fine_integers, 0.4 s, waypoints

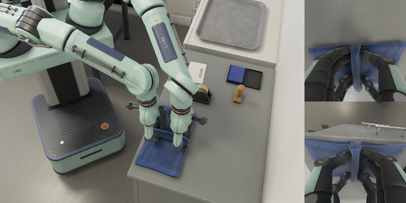R 687 225 180, 10 15 -98, -72 70 3, 27, tips 0 -24 177, 15 27 178, -15 24 178. L 753 294 180, 5 7 -100, 72 -70 -1, 26, tips 0 24 177, 15 -24 178, -15 -26 178. Camera 1215 -55 1094, -56 28 -78, 44 90 0
68730,22548,18025,-11582,27524,1415,2742,0,-2435,17661,1517,2666,17778,-1517,2448,17776,75333,29385,17972,-28554,-12012,-1117,2650,0,2441,17662,1517,-2365,17808,-1517,-2553,17767

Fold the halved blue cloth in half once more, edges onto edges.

68748,22533,17829,-11601,27522,1393,1471,0,-1653,17661,1517,2156,17774,-1517,1827,17776,75347,29404,17860,-28554,-12007,-1110,1308,0,1662,17663,1517,-1607,17814,-1517,-1926,17860
